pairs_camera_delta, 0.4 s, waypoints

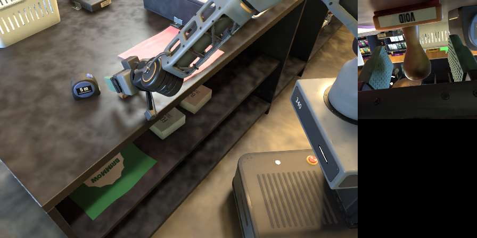R -148 -116 766, -60 -14 79, -72 53 -45, 76. Camera 1322, -1 -66 -75

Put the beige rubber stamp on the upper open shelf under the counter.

position x=+0 y=+0 z=+0 grip=-52
